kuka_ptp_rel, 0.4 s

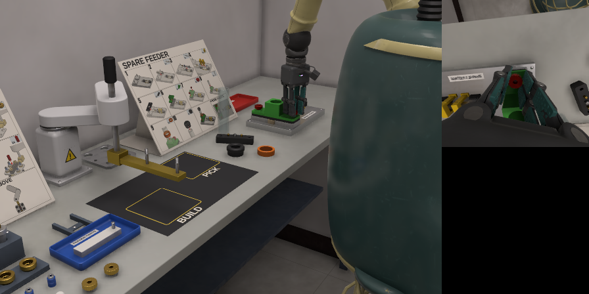R joints 153 15 -28 125 1 -24 -8, 520 -493 928, -1 0 -100, 40 92 0, 24. Torso joints 605. Base. Camera -132 960 1449, 50 -78 -38, -84 -54 0

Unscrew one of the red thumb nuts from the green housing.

PTP_REL {A1 3.66, A2 7.10, A3 3.67, A4 0.13, A5 -21.72, A6 -1.75, A7 -27.79}
GRIP(15.5)
